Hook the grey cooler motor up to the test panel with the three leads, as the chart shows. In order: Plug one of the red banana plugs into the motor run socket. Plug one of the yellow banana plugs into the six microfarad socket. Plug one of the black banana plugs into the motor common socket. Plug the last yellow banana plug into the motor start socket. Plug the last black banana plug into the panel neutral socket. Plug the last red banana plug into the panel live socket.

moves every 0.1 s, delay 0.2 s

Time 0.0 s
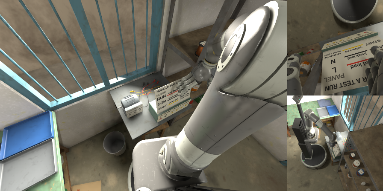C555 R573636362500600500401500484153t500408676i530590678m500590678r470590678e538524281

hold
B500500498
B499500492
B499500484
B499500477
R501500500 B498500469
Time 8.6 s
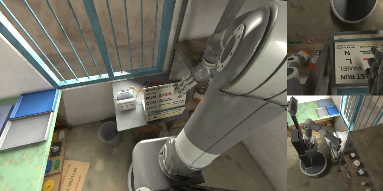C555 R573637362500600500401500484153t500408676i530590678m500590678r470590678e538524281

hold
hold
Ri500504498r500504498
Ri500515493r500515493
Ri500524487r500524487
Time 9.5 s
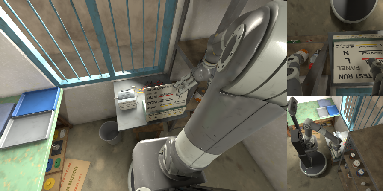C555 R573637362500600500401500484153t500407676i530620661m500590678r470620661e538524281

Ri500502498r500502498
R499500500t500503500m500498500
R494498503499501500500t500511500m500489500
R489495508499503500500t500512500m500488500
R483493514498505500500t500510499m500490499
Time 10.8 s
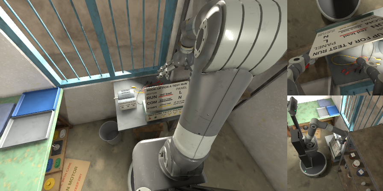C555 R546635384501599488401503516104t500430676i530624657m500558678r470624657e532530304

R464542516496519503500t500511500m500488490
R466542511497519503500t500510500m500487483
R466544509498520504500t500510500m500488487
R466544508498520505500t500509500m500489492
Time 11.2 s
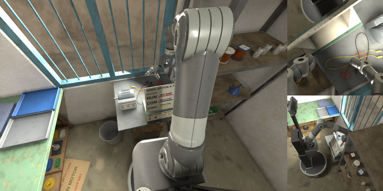C555 R529651393495598479410504544078t500440676i530624657m500541671r470624657e527539321

R466543508498520505500t500511494m500490498
R465543508498520505500t500512489m500488499
R464544508499520505500t500512486m500488500e488520521
R465545507499521505500t500513487m500489500
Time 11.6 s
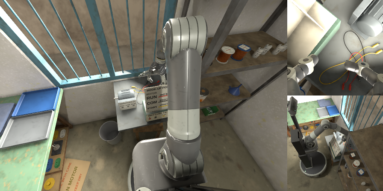C555 R512670396482596478428503569051t500453673i530624657m500527660r470624657e523548333

R466546507499521505500t500510492m500495500
R469543507500520506500t500508496m500496500
R470539507501518505500t500505499
R474532506501515504500t500505500
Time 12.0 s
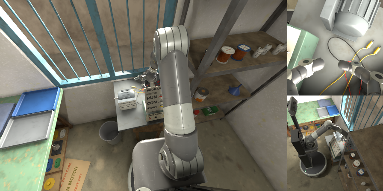C555 R496691399470593481453502588025t500468658i530624657m500516660r470624657e518559342

R478526506501513504500t500510501
R485519504502510503500t500503500m500498499
R491513502502506502500t500506497i500498502m500491495r500498502
R495507500501504502500t500505500i500501500m500501500r500501500
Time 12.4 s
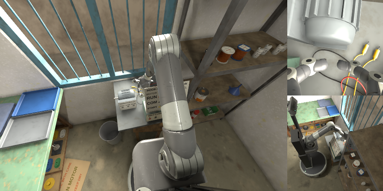C555 R484704402461591488473501596015t500475658i530624657m500514660r470624657e516565347

Ri500501500m500502501r500501500
R501499501501500500500t500504501
Rt500502500i500499501m500499500r500499501
R500500500t500507496i500496503m500490494r500496503
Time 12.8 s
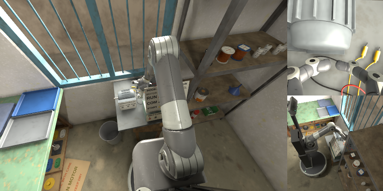C555 R482707402459591491478500598009t500480658i530625656m500512659r470625656e516566347

Rt500502499i500499500m500499499r500499500
R499500499t500502501i500501499m500504502r500501499
R495500497
R492501496t500500501
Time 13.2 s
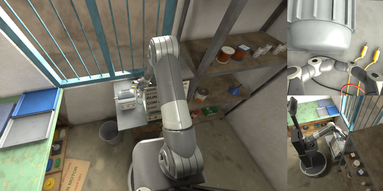C555 R482707402459591491478499597000t500484656i530622659m500507656r470622659e516566347

R492501497
R493500498
R493499498
R492499498
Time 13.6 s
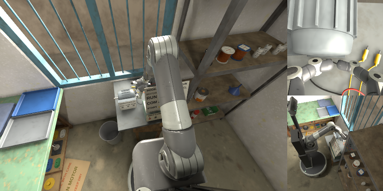C555 R480707401459591491478499598006t500484658i530625657m500513660r470625657e515566347

R491500498
R487499497e490500498
R484499497
R480499496t500500501
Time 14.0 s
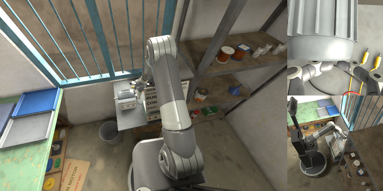C555 R477707400459591491478499597006t500484657i530625657m500514660r470625657e513566346

R479498495
R479498494
Rt500497503
hold
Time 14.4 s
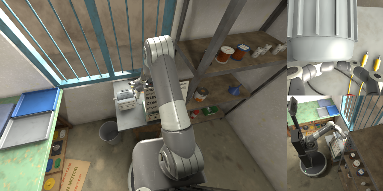C555 R474707400459591491477499597004t500487656i530625657m500514660r470625657e510566346

Rt500495504
hold
Rt500494504
R488499495t500494504
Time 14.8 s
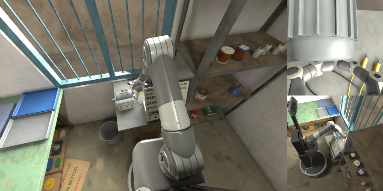C555 R473707400459591491476499597004t500487656i530625657m500514660r470625657e510566346

R483500495
R480500494t500493504
R480500494
R484500494t500493505
R489500494
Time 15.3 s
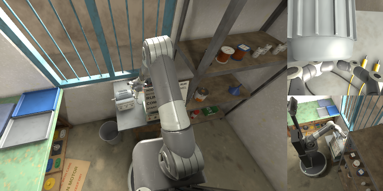C555 R472707400459591491476499597005t500486657i530625657m500514660r470625657e509566346

R493500495
R496500496
R498500496
R498501497
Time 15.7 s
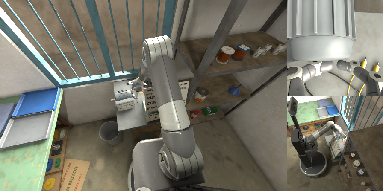C555 R472707400459591491476499597006t500484658i530625657m500514660r470625657e510566346

hold
hold
R503496501500505499500t500494501m500503500
R509492504501509498500t500487501m500509500
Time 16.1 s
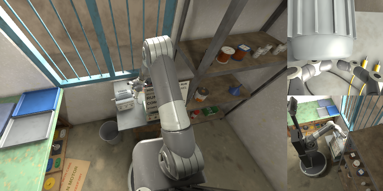C555 R473707400459591491477499597008t500482660i530625657m500514660r470625657e510566346

R516487508501512498500t500490499m500508500
R520484511501516497500t500497498
R522482514501521496500t500502497
R522482515501524496500t500504498
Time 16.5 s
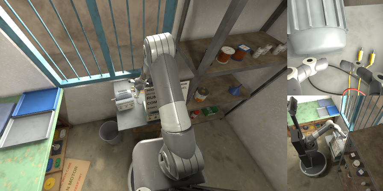C555 R478703403460592498492499600026t500472660i530625657m500521660r470625657e511563344

R523486517501526495500
R523490517500528494500
R522493517499528494500
R523496517499528494500
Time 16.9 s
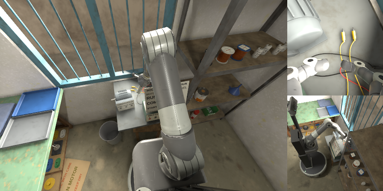C555 R488696410469594513530497595024t500475658i530625657m500522660r470625657e509556337

R523499517499528494500
R522500518498528495500e469514497
R521500518498528495500
R521501519497528495500
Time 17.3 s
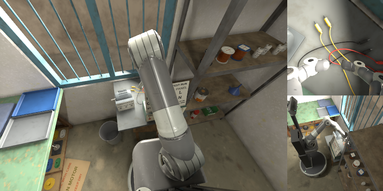C555 R500694419486597521572495569023t500476658i530625657m500522660r470625657e496559334

R521502519497528495500
R521503518497528496500
R521504517496528496500
R523506518496528497500
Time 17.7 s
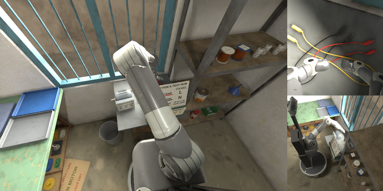C555 R510695428501598519595493531023t500476658i530625657m500522660r470625657e485571336

R522510518496528498500
R522512518495528498500
R521516519495528499500
R520519521496527500500
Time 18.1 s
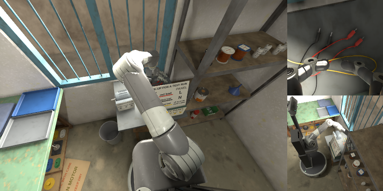C555 R520698435512599508599489488023t500476658i530625657m500522660r470625657e483588345

R520520519496526500500
R518519516496524500500
R515518514497520501500
R512515512498516501500
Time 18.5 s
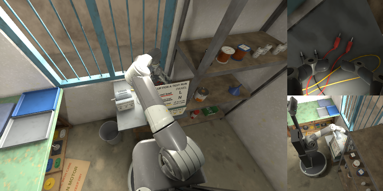C555 R527706443513599497588487454023t500476658i530625657m500522660r470625657e490602354

R509510508499511501500
R507507506499507501500
R504503503500504501500
hold
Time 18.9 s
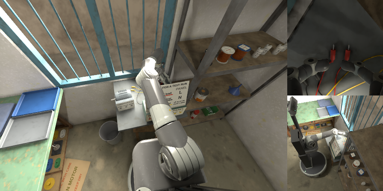C555 R532712447511599490575485435023t500476658i530625657m500522660r470625657e504617362

hold
hold
hold
R498501499
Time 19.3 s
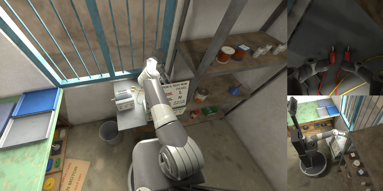C555 R532712447510599490574486434023t500476658i530625657m500522660r470625657e505617362

R496502498
R496502498
R498502499
R500503499
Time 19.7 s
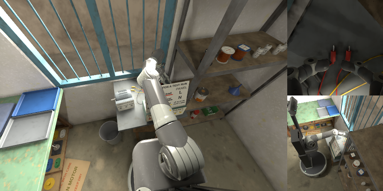C555 R531713447510599490574486434023t500476658i530625657m500522660r470625657e503616361

R501504499
R501505499
R501505500
R501506500
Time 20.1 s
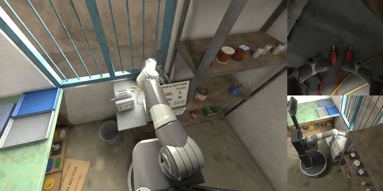C555 R531715447510599490574486434023t500476658i530625657m500522660r470625657e503617361

R500506499
R500505499
R500504500
R501504500
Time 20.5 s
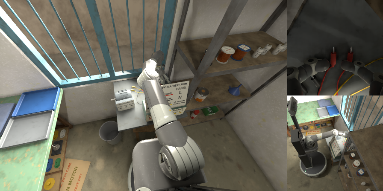C555 R531717446510599490574486434023t500476658i530625657m500522660r470625657e504618361

R501504500
R501504500
R500500500m500501501
hold
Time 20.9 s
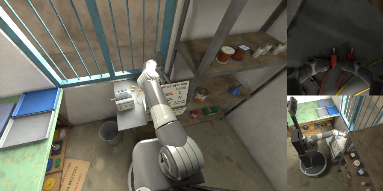C555 R532718447510599490574486434022t500476657i530625657m500521659r470625657e504620362

hold
Rm500501501
hold
hold
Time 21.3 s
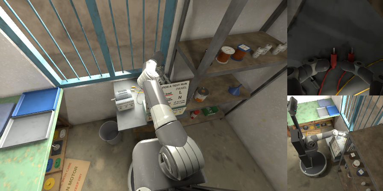C555 R532718447510599490574486434023t500476658i530625657m500522660r470625657e504619361

R501500500t500505500m500496500
hold
Rm500495500
Rt500503500m500496500
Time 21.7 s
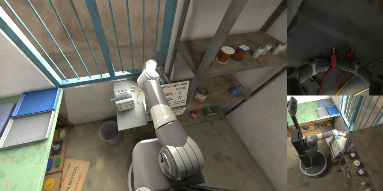C555 R532718446510599490574486434019t500478658i530625657m500520660r470625657e504619361

Rt500503500m500496500
Rt500503500m500495500
Rt500504500m500496500
Rt500504500m500495500
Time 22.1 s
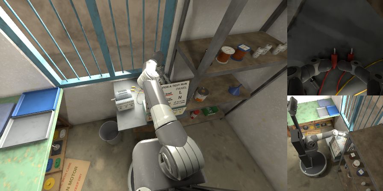C555 R532718447510599490574486434010t500482658i530625657m500515660r470625657e504619361

Rt500499500m500499500
Rt500500499i500498502m500497498r500498502
R500501499t500501498i500494505m500496497r500494505
Rt500504498i500494506m500495498r500493506
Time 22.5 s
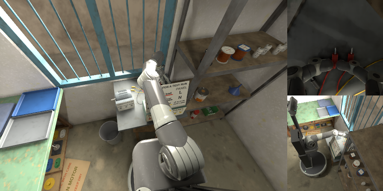C555 R532718447510599490574486434006t500483658i530625657m500512660r470625657e504619361

R500501500i500494505r500494505
Ri500495504m500495498r500494505
R500502500m500494497r500494505
Rt500504498i500498501r500495504
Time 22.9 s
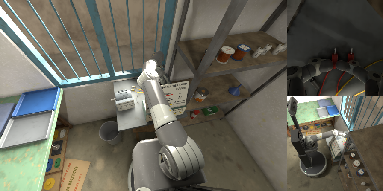C555 R532718446510599490574486434005t500484657i530616665m500512660r470617664e504619361

Ri500499501m500493496
Ri500499501m500492496r500497502
Rt500505498i500499500r500497502
hold
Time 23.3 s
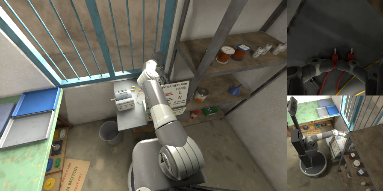C555 R532718447510599490574486434005t500484657i530610669m500512659r470612668e504619362

Ri500498501r500497502
R500501500t500506497i500496502m500489494r500499501
R500499500t500507497i500497502m500488494r500501499
R500498500t500507496i500499500m500487493r500504497
R500495499t500508496
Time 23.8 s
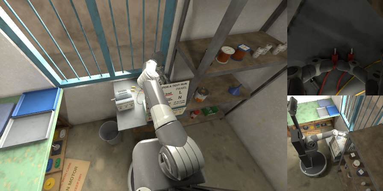C555 R532718446510599490574486434004t500484657i530606671m500512660r470609670e504619361

R500492499m500486492r500501499
R500489500
R500487500t500509495m500485491r500498501
R500486500i500499500m500484490r500497502
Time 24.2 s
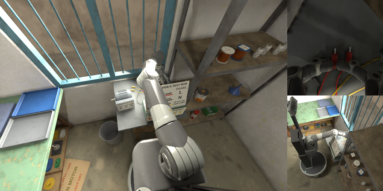C555 R532715446510599490574486434004t500484658i530606670m500512660r470611668e503617361

R501486500
R501487500t500510494i500499501m500483489r500496502
R501487500
R500487501t500511494i500498502m500481488r500497502
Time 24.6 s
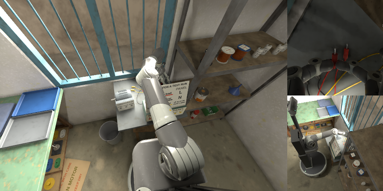C555 R532709446510599490574486434004t500484658i530605670m500511660r470608670e502613361

R500488501t500512493i500497502m500481487r500497502
R500487501
R500486500i500497501m500479486r500497501
R500487500
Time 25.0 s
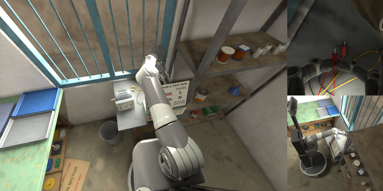C555 R532703447510599490574486434004t500484658i530603672m500512660r470604672e502610360

R500491500t500513492i500498501m500478485r500497501
R500495500
Rt500514491i500497501m500477484r500497502
hold
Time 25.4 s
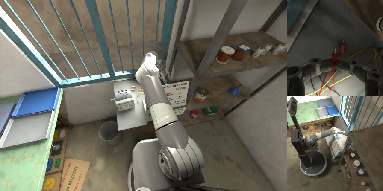C555 R532699447510599490574486434004t500484658i530601673m500511660r470601673e502607360

Rt500515491i500497501m500475483r500497502
Ri500493502r500494502
Ri500488505r500492503
Ri500484506r500488505
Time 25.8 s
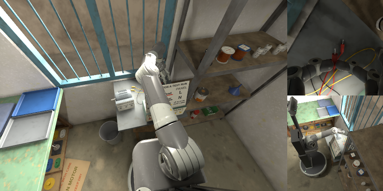C555 R532699447510599490574486434004t500484658i530596675m500511660r470596676e502607360

Ri500485505r500488504
Rr500490503
Ri500493501r500493501
Ri500495500r500494501
